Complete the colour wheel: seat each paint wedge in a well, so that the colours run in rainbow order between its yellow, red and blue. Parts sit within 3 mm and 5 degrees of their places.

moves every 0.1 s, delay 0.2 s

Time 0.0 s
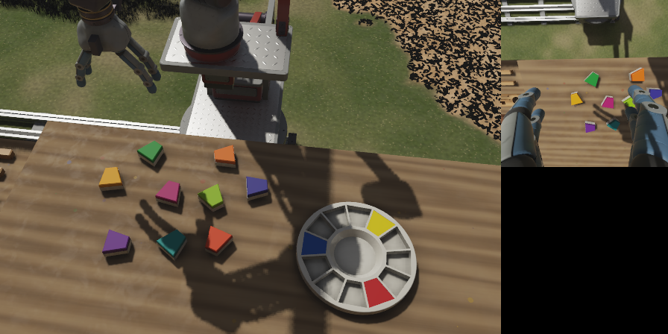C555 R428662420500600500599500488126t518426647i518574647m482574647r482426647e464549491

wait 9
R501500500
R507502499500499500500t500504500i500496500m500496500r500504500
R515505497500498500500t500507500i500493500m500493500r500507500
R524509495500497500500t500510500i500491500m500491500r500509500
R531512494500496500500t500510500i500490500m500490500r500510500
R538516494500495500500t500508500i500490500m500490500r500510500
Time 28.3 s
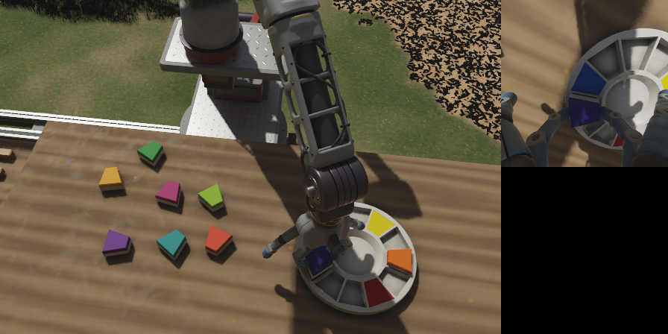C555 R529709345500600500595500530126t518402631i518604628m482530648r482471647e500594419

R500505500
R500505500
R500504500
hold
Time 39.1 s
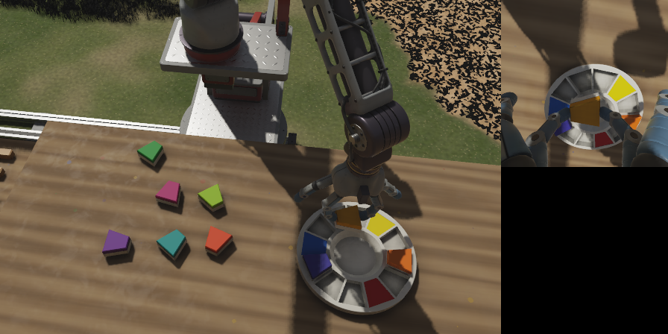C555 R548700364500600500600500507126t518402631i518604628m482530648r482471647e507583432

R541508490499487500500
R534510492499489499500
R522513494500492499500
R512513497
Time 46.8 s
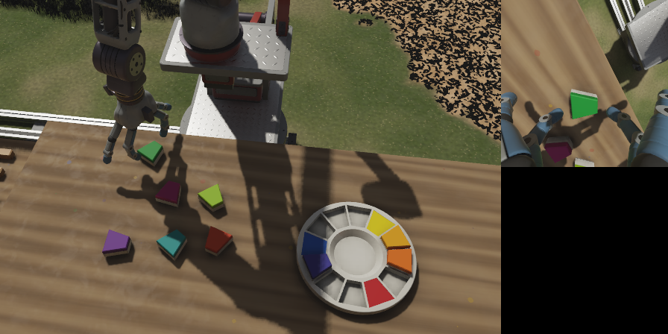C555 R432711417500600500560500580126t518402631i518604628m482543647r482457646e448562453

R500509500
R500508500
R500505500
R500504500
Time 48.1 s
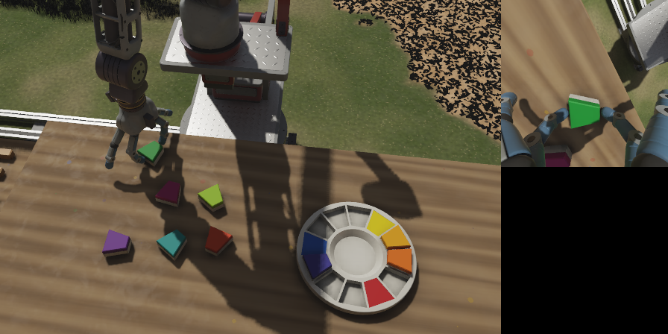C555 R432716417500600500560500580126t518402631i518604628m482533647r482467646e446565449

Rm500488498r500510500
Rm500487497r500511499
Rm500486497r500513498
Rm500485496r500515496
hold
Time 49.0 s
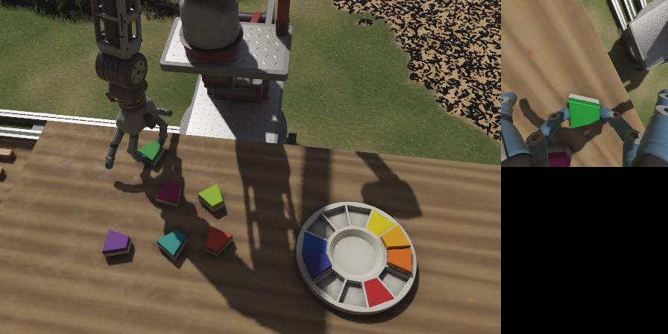C555 R432716417500600500560500580126t518402631i518604628m482529647r482471647e446565449

R517475492501509500500
R526477489501513500500
R531484487500517500500
R534489487500518499500
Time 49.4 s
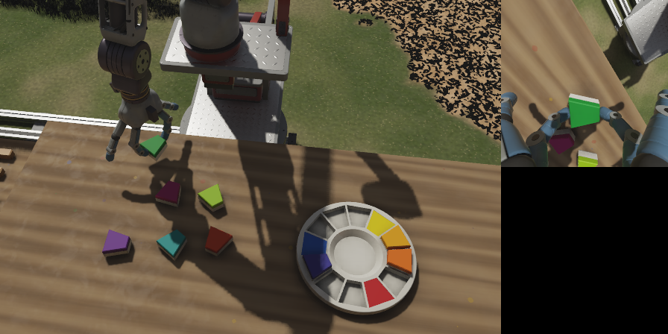C555 R437706415500600500567500574126t518402631i518604628m482529647r482471647e451560455

R535492487500518499500
R535494486500518499500
R535495486500519500500
R534495486500519500500
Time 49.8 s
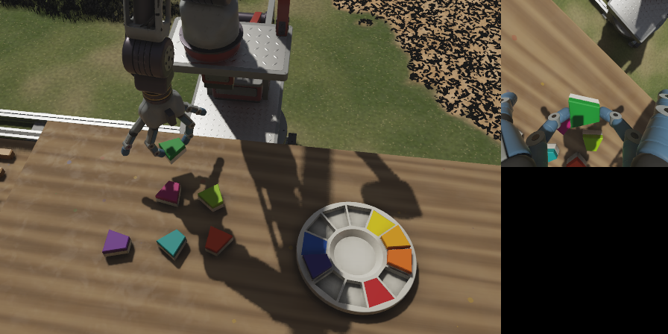C555 R451702410500600500583500555126t518402631i518604628m482529647r482471647e459558457

R534496487500518499500
R534497486500518499500
R534497485500519500500
R534498486499519500500
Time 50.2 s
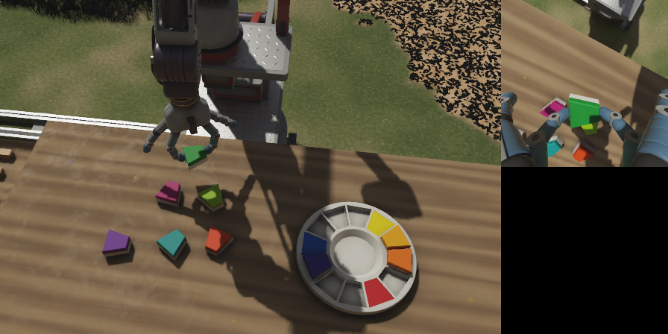C555 R465700404500600501595500531126t518402631i518604628m482529647r482471647e466558456

R534498487499518499500
R534498487500518499500
R535499486500518499500
R535500486500518500500
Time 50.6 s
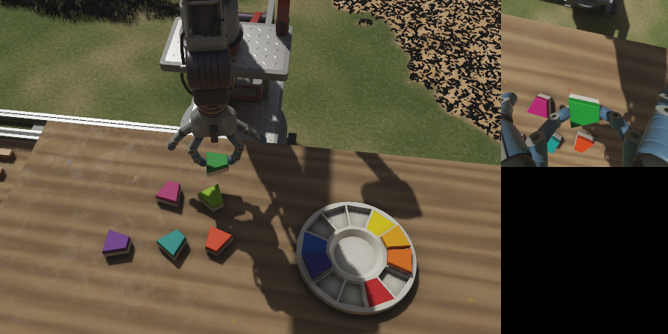C555 R479699398500600500600500505126t518402631i518604628m482529647r482471647e473559454

R535500486500519500500
R535500485500519499500
R534500486500518499500
R534500486500518499500
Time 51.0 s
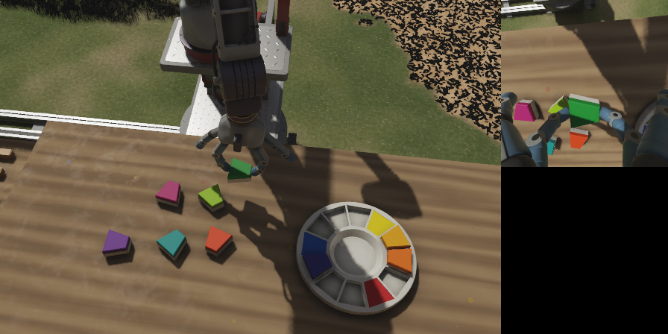C555 R493699392499600500598501479126t518402631i518604628m482529647r482471647e479562450

R535501486499518500500
R534501486499518500500
R534501486500518500500
R534500486500519499500
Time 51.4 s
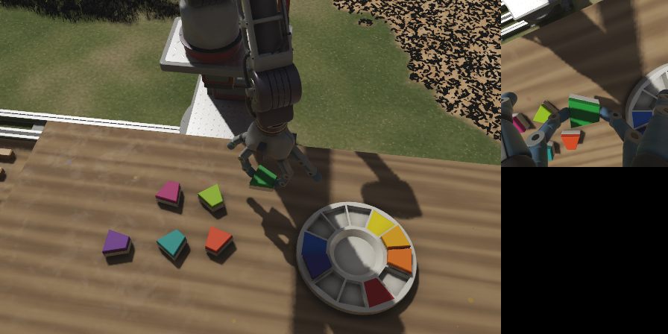C555 R507699387500600500589500454126t518402631i518604628m482529647r482471647e486565446

R535501486500519499500
R534502486500518500500
R534502485500518500500
R534502486500518500500
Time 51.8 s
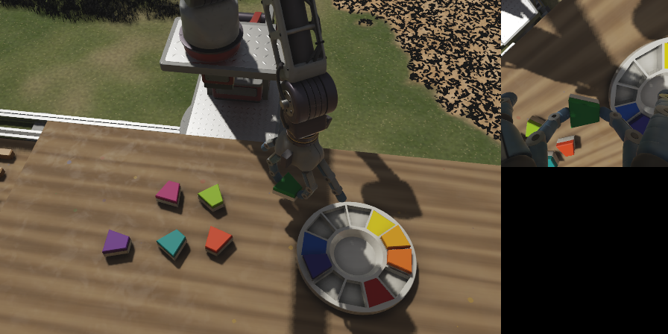C555 R521700381500600500574500432126t518402631i518604628m482529647r482471647e494569442

R534503486499518499500
R534506485499518499500
R534507486500518500500
R530509488500516500500
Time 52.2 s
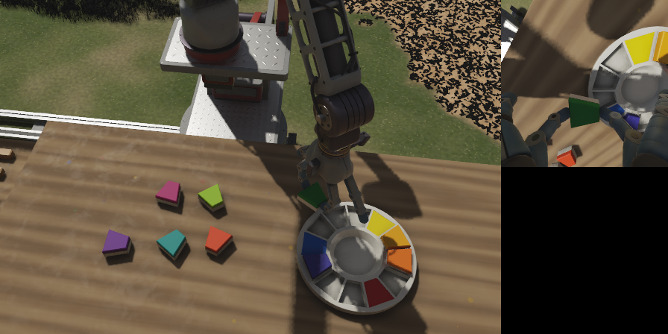C555 R535701375500600500554500416126t518402631i518604628m482529647r482471647e501575438

R525510490499514499500
R516512493499509499500
R509513497500505500500
R504508499
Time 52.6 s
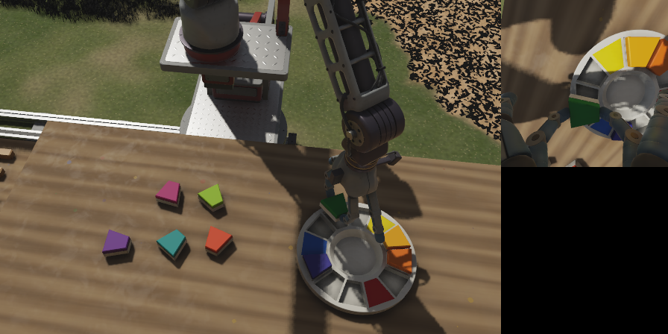C555 R547705370500600500534500406126t518402631i518604628m482529647r482471647e508582434

hold
R500500500
hold
hold
R499501500
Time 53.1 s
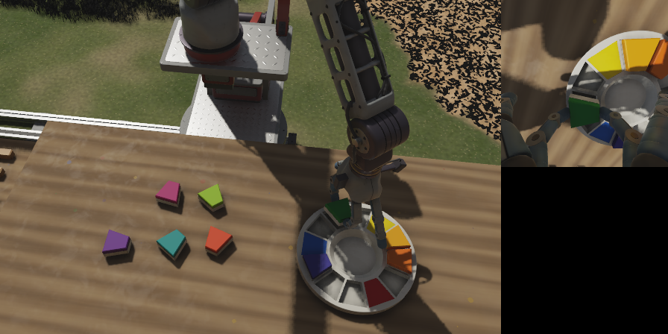C555 R548708370500600500532500405126t518402631i518604628m482529647r482471647e510585432

R499502500
R499504501
R500505501
R500505500
R500505499
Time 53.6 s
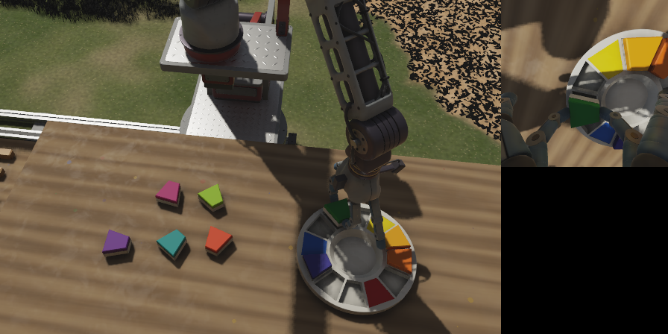C555 R548708370500600500532500405126t518402631i518604628m482529647r482471647e510585432

R500505500
R500505500
R500505501
R500504500
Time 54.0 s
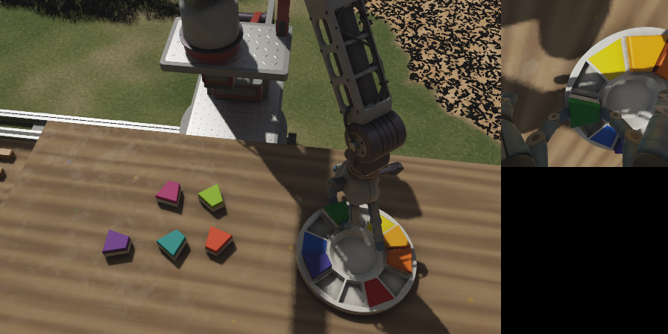C555 R548711370500600500532500405126t518402631i518604628m482529647r482471647e511586431

R500503500
R500502500
hold
hold
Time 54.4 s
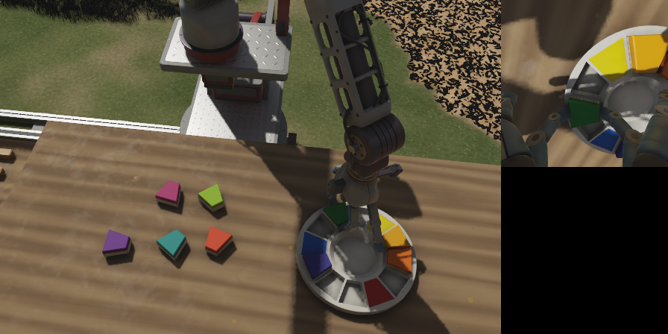C555 R548712370500600500532500405126t518402631i518604628m482529647r482471647e511587430

Rm500510500r500490500
Rm500514501r500486501
Rm500515501r500485501
Rm500511499r500489499
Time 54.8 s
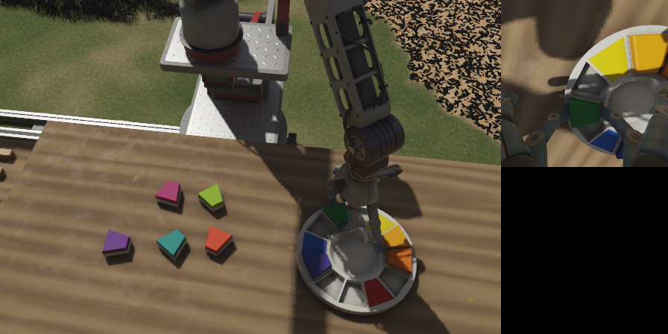C555 R548713370500600500532500405126t518402631i518604628m482532647r482468647e511587430

Rm500503499r500497499
Rm500499499r500501499
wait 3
R500493500
R498484500500499500500
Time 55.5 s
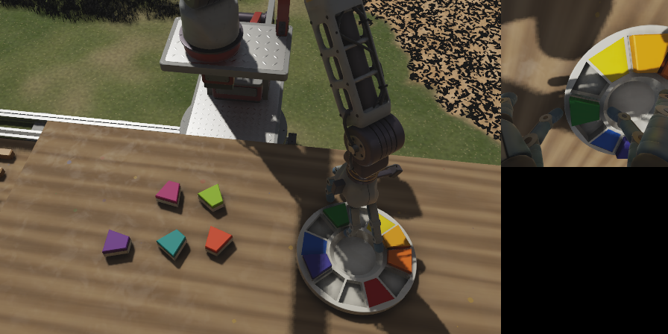C555 R548713370500600500532500405126t518402631i518604628m482543647r482457647e511587430

R491476502
R482474503500498500500
R470478505500497500500
R460485508500496500500
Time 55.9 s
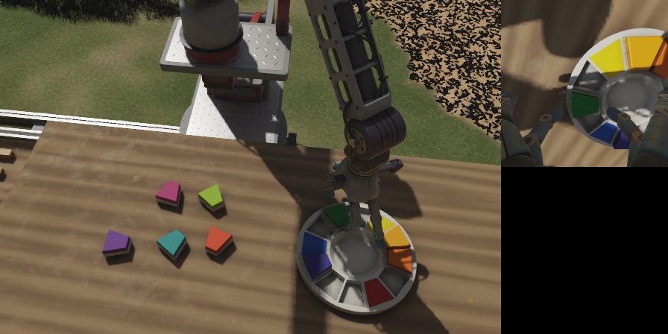C555 R547707370500600500533500405126t518402631i518604628m482543647r482457647e509584432

R454492509500496500500
R453496509500496500500
R452499509501496500500
R452500510501496501500
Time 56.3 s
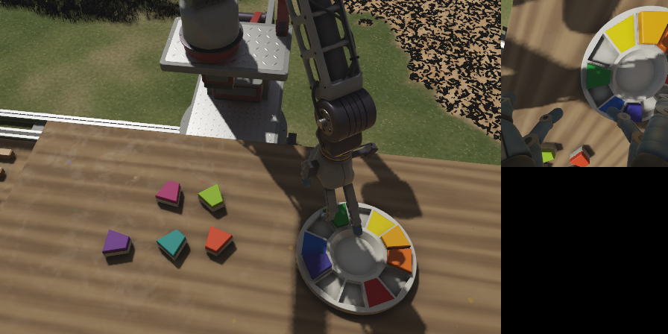C555 R532700373501600499537499407126t518402631i518604628m482543647r482457647e500575437

R453502509500496501500
R454504510500496501500
R454506509500496500500
R454507509500496500500
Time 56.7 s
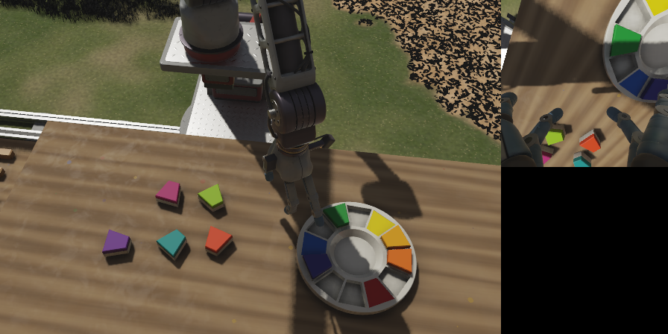C555 R512700377500600500543500409126t518402631i518604628m482543647r482457647e490570439

R454508509500496500500
R455508509500496501500
R460510507500497501500
R467510506500497501500
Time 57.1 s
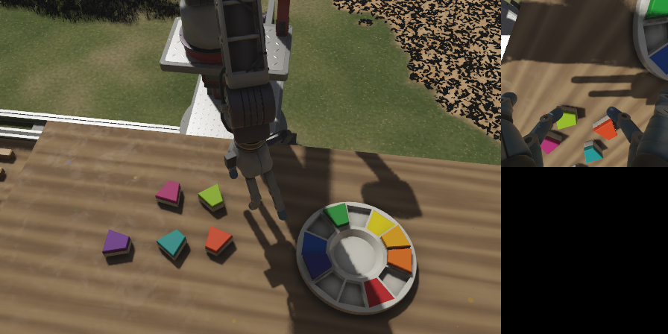C555 R493703381501600500548499412126t518402631i518604628m482543647r482457647e481568440

R478512505
R487512503
R494508501
R498503500500500500500
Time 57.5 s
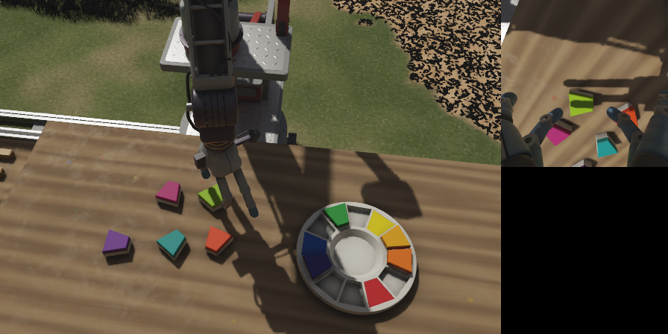C555 R479707383500600500551500414126t518402631i518604628m482543647r482457647e474568439

hold
hold
R500502500
R500504500
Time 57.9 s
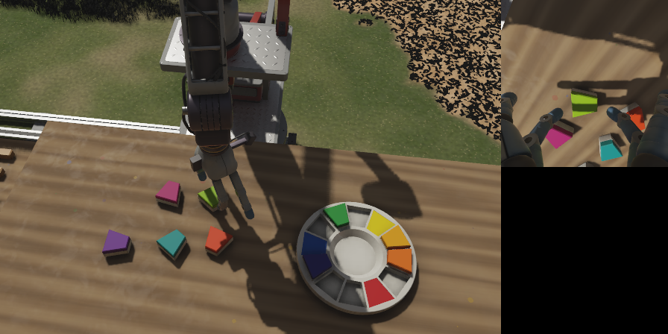C555 R478709383500600500551500414126t518402631i518604628m482543647r482457647e474569438

R500508501
R501510501
R501511500
R500509500
